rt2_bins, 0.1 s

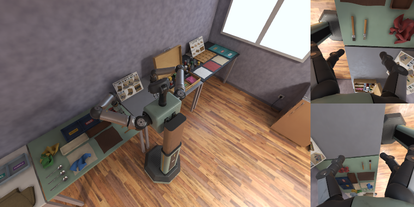R 501 -238 323, 0 14 -99, -100 1 0, 89, tips 0 -55 145, 23 103 129, 0 53 147, -23 103 129. L 505 224 324, 0 -14 -99, 100 -1 0, 90, tips 0 55 145, 23 -102 129, 0 -53 147, -23 -103 129. Base. Camera -505 553 1618, 50 -42 -76, -65 -76 -1

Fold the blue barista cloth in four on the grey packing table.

0 128 128 128 128 128 128 74 128 128 128 128 128 128 128 128 128 128 128 128 128 128 128 128 128 128 72 128 128 128 128 128 128 128 128 128 128 128 128 128 145 128
